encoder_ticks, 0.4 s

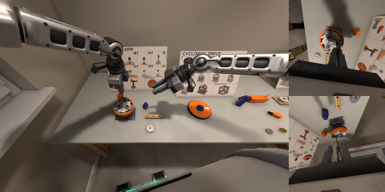R joints 94 69 -109 115 -57 35 128, 421 -150 207, 20 74 -64, -97 26 0, 28. L joints 113 3 -128 80 -59 63 132, 475 9 182, 1 2 -100, 94 -33 0, 5. Torso joints 460. Base. Head -14 49. Camera 116 -19 531, 64 -16 -75, -25 -97 0
3112,2834,810,3360,1402,2449,3500,28,3328,2083,595,2954,1382,2760,3548,5,460,0,0,2048,1886,2602

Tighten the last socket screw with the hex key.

3112,2834,810,3360,1402,2449,3500,28,3331,2079,588,2952,1390,2756,3606,0,460,0,0,2048,1886,2602
